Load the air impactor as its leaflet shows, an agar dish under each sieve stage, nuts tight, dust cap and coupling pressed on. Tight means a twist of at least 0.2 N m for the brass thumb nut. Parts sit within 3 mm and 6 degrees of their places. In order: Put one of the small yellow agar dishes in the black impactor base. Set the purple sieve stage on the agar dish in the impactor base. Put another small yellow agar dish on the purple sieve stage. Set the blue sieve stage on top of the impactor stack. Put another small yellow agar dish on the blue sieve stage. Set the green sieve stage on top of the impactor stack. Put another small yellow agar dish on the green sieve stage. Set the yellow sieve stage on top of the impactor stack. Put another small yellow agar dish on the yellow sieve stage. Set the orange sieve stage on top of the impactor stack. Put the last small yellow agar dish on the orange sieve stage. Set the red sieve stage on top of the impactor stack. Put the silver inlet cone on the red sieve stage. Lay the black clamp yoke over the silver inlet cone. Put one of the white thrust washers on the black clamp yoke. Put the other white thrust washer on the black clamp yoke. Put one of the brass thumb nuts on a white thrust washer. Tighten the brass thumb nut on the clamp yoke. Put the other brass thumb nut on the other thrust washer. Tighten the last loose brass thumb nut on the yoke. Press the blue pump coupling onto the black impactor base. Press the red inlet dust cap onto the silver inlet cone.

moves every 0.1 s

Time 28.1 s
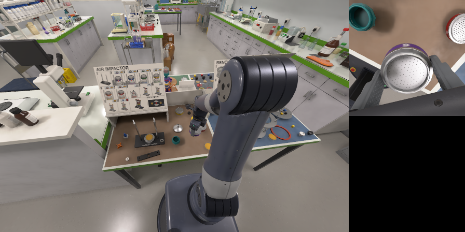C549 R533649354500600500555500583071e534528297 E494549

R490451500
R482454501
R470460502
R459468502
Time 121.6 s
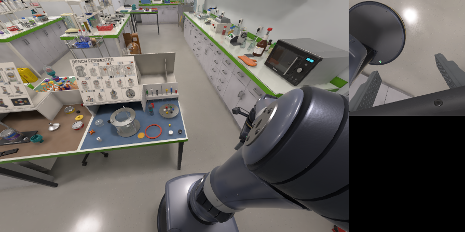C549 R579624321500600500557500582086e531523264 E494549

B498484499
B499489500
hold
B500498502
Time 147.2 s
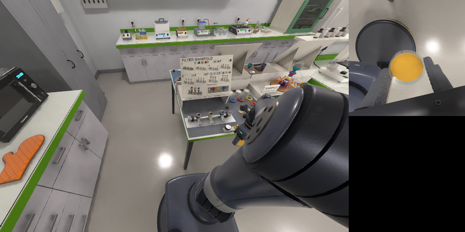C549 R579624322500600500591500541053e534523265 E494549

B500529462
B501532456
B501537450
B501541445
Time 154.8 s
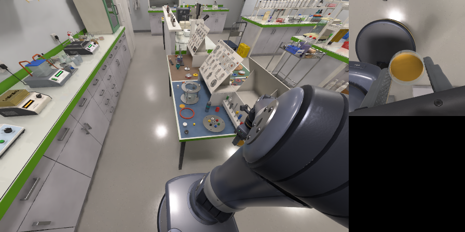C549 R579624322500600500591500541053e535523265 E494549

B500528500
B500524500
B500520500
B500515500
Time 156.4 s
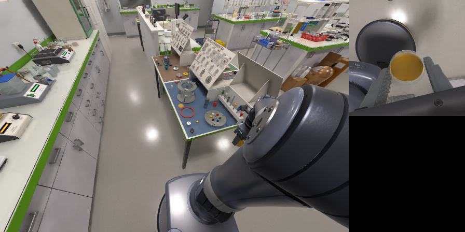C549 R579624322500600500591500541053e535523265 E494549

B504548438
B504552433
B505554430
B505558425
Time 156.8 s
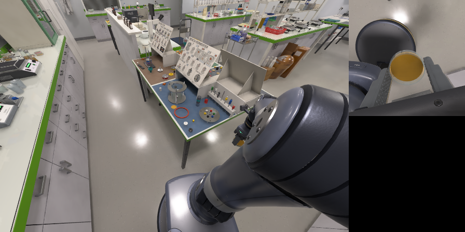C549 R579624322500600500591500541053e536523265 E494549

B506560422
B506562420
B506562419
B506564416
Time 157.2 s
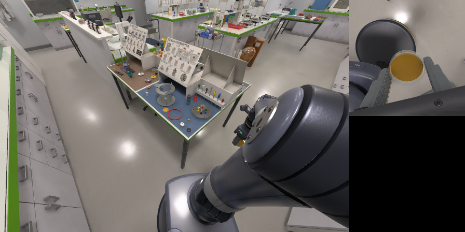C549 R579624322500600500591500541053e536523265 E494549

B507564417
B507565415
B506565416
B506564416
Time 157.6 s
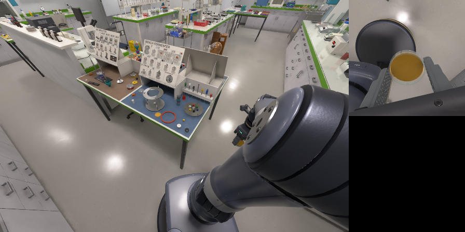C549 R579624322500600500591500541053e536523265 E494549

B506563418
B506562420
B506559423
B506557426
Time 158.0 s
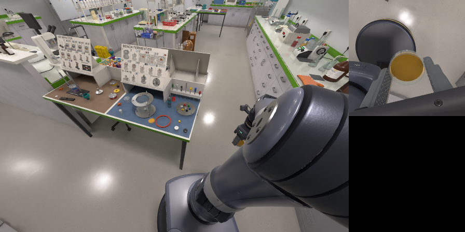C549 R579624322500600500591500541053e536523265 E494549

B505554430
B504551435
B503547439
B503543444
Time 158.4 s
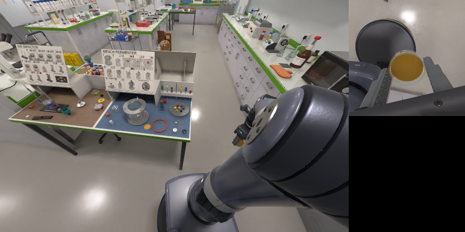C549 R579624322500600500591500541053e536523265 E494549

B503539448
B503535454
B502530461
B501526467
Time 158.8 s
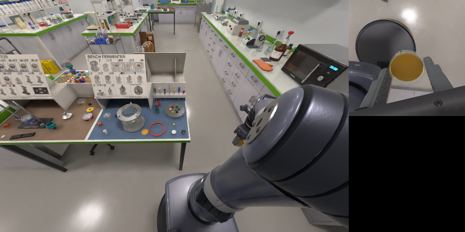C549 R579624322500600500591500541053e535523265 E494549

B501520474
B501515481
B500510487
hold
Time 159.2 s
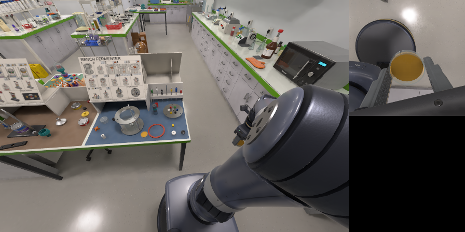C549 R579624322500600500591500541053e534523265 E494549

hold
hold
hold
hold
B500501500
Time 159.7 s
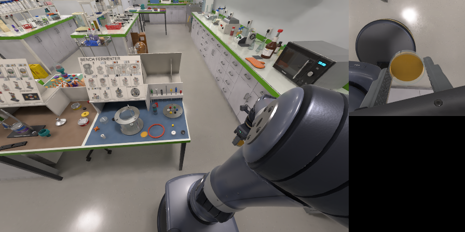C549 R579624322500600500591500541053e533523265 E494549

B501504500
B501509500
B502514500
B503520500
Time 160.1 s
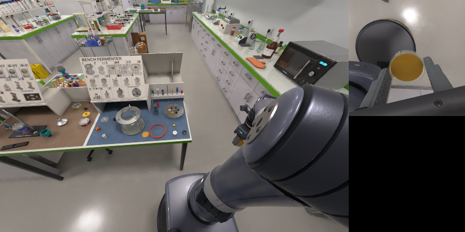C549 R579624322500600500591500541053e533523265 E494549

B504525499
B504531499
B504535500
B505540500
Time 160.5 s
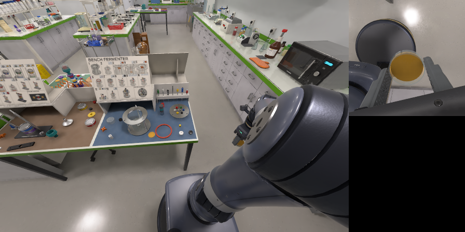C549 R579624322500600500591500541053e533523265 E494549

B506545499
B507549499
B508553499
B508556499
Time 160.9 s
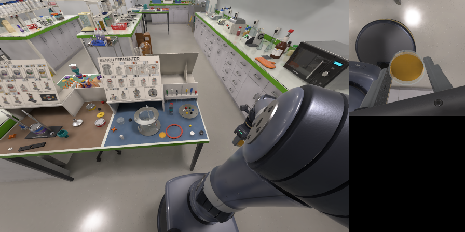C549 R579624322500600500591500541053e533523265 E494549

B508559499
B508562500
B509565500
B510568499
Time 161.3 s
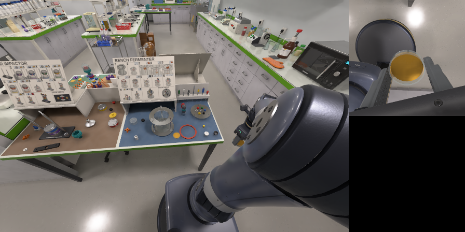C549 R579624322500600500591500541053e533523265 E494549

B510571499
B510571499
B510572499
B510573499
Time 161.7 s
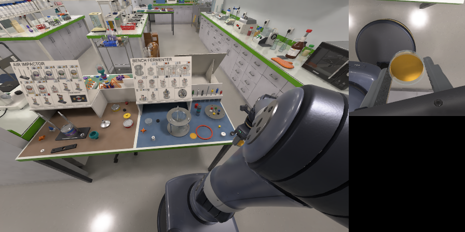C549 R579624322500600500591500541053e533523265 E494549

B510574499
B510574499
B510574499
B510573499
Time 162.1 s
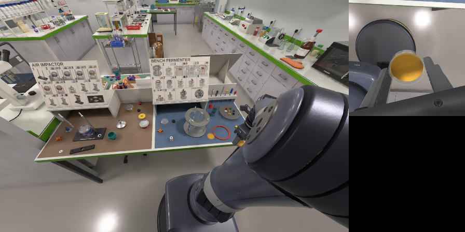C549 R579624322500600500591500541053e533523265 E494549

B510572499
B510570499
B510567499
B509564499
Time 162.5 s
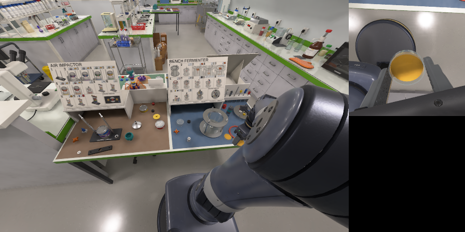C549 R579624322500600500591500541053e530523265 E494549

B508562499
B508560499
B508555500
B508552500
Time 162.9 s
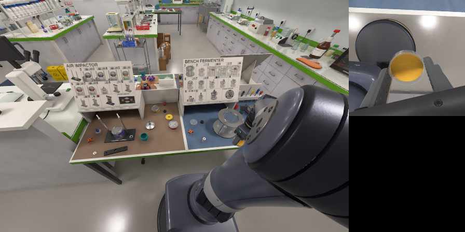C549 R579624322500600500591500541053e531523265 E494549

B507548499
B506544499
B505540499
B504534500
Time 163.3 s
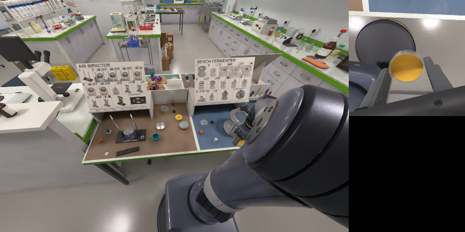C549 R579624322500600500591500541053e534523265 E494549

B504529500
B504524500
B503519499
B502514500
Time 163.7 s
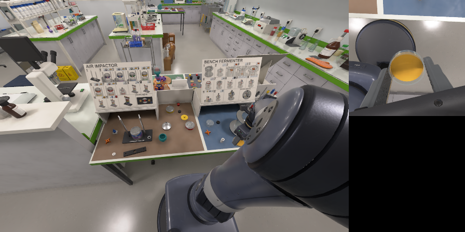C549 R579624322500600500591500541053e534523265 E494549

B501508500
hold
hold
hold
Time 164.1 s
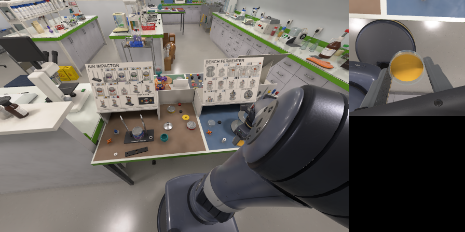C549 R579624322500600500591500541053e533523265 E494549

hold
R498500501
R488499504500499500500
R476497508500498500500
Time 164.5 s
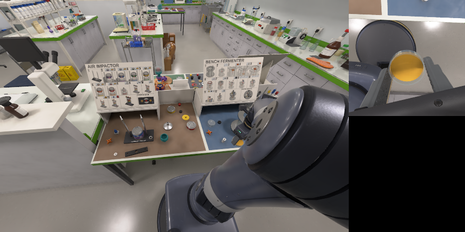C549 R577624322500600500591500542053e533523264 E494549

R463496512500497500500
R453496515500496501500
R448495516500496501500
R448494515500496501500
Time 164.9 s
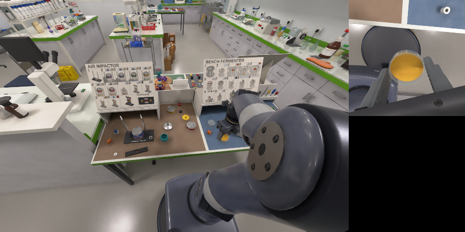C549 R558622328501600499589500546053e532523259 E494549

R447493515501495501500
R449494514501495501500
R449494514500496501500
R450494515500496501500
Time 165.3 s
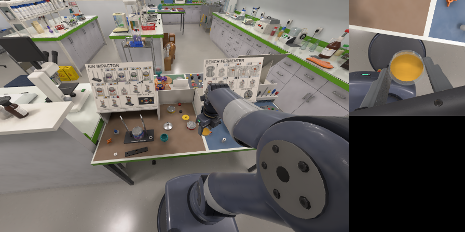C549 R536619335501600500585499552053e535523259 E494549

R449494516500496501500
R448494517500496501500
R448493517500496501500
R449493517500495501500
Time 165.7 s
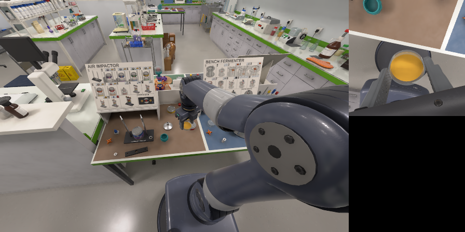C549 R513617342501600500582499557053e535523268 E494549

R451494516500495501500
R451494516500496501500
R450494515500496501500
R448494514500496501500
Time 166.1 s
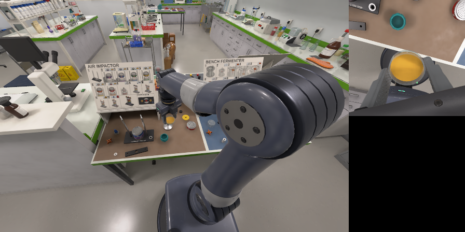C549 R492614348501600500578499563053e528524279 E494549

R448494514500496501500
R448494515500496501500
R448495515500496501500
R449495515500495501500
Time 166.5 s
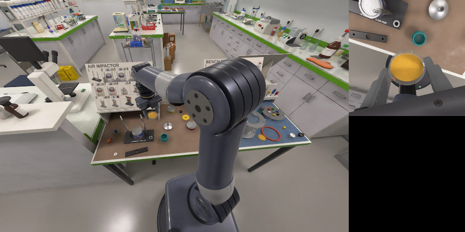C549 R469612355501600500574500567053e517528290 E494549

R448495515500495501500
R448497514500496501500
R451506513501496501500
R456518512501494501500
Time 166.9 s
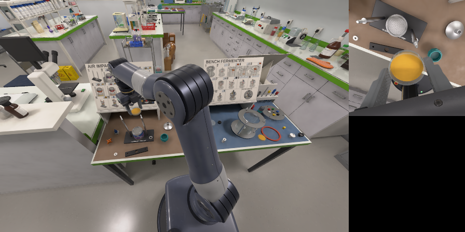C549 R449611360500600499570500572053e503536301 E494549

R468533509500494500500
R480545506500495500500
R492551502500495501500
R500552499500495501500
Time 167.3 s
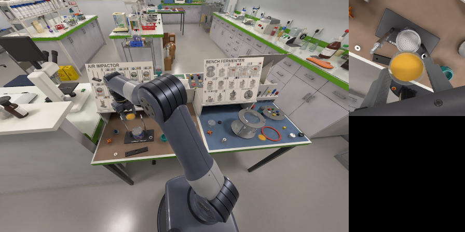C549 R436630364501600499563500578053e493545308 E494549

R503550499501496501500
R503549499501497500500
R502542500500498500500
R502536500
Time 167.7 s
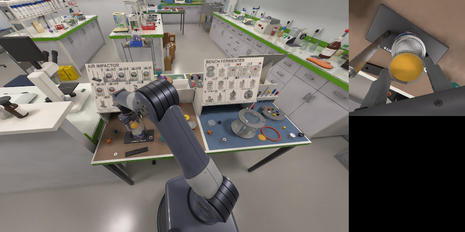C549 R436651364500600500559500581053e489550312 E494549

R502528500500499501500
R502521500
R502511500
hold
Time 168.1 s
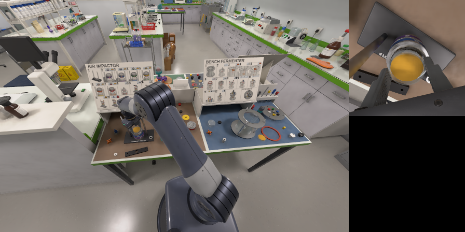C549 R437661364500600500558501581053e487554315 E494549

hold
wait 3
R501498498
hold
hold
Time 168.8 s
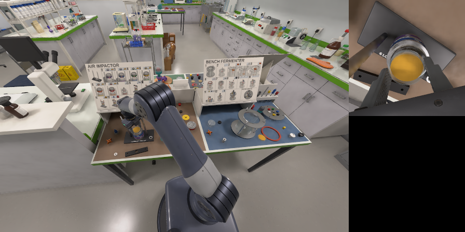C549 R437660364500600500558500581053e487554315 E494549

hold
R501501502
R501504503
R501505502
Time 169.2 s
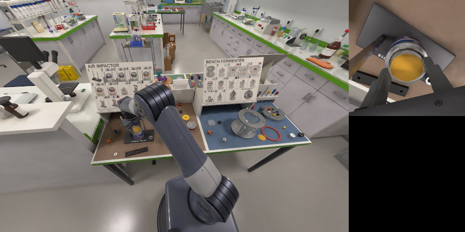C549 R437662365500600499558501581053e486555316 E494549

R501504500
R501502499
hold
hold
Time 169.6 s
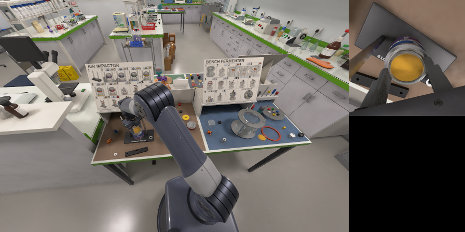C549 R437663365500600500558501581053e486555316 E494549

R501500499500500500515
hold
hold
hold
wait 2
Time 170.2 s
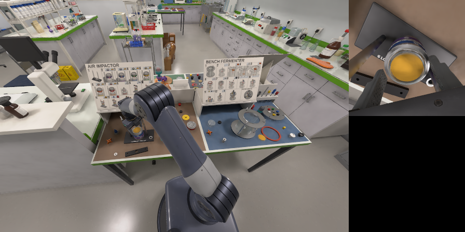C549 R437663365500600500558500581068e486555316 E494549

R501486500
R501471500
R501457500
R501450500
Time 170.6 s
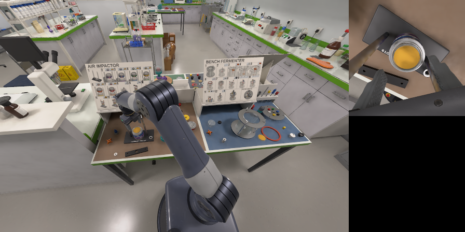C549 R437649365500600500558500581068e489551313 E494549

R503446500
R507448499
R516451497
R527458496
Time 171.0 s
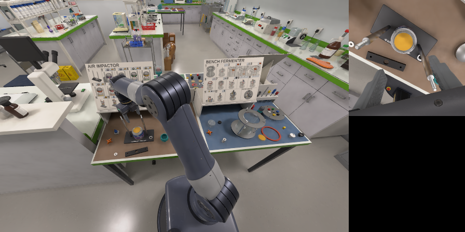C549 R441628364500600500558500581068e496543307 E494549

R541472496
R550485496
R553495495
R554499494
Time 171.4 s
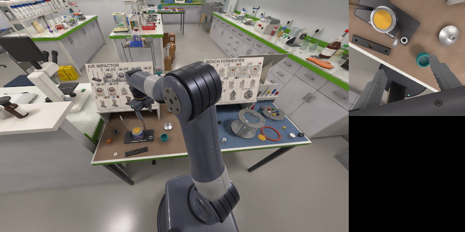C549 R462622363499600500558501581068e509534301 E494549

R553500492
R554500491
R553499491
R552499491
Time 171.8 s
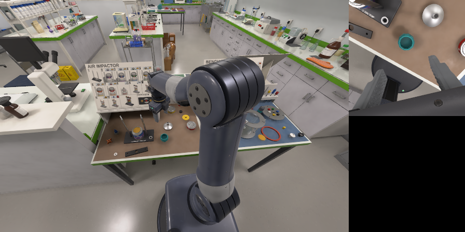C549 R482622359499600500558501581068e520528293 E494549

R551499489
R550500486
R552500483
R553501482
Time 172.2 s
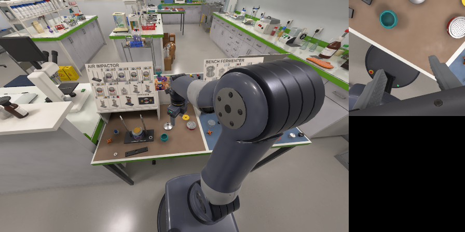C549 R507623353499600500558501581068e529524283 E494549

R552501482
R551500481
R551499480
R550499480
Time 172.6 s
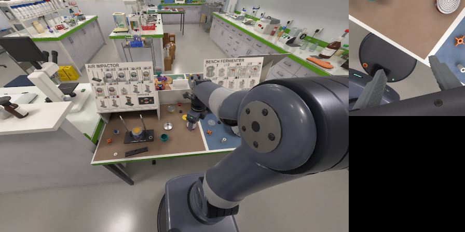C549 R526623345499600500558501581068e534523272 E494549

R551500479
R550501479
R549501479
R549500478
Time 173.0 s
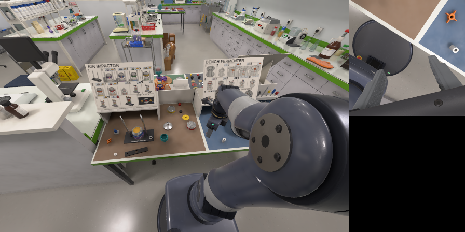C549 R550623335499600500558501581068e534523264 E494549

R549499478
R550499478
R547499479
R543500481
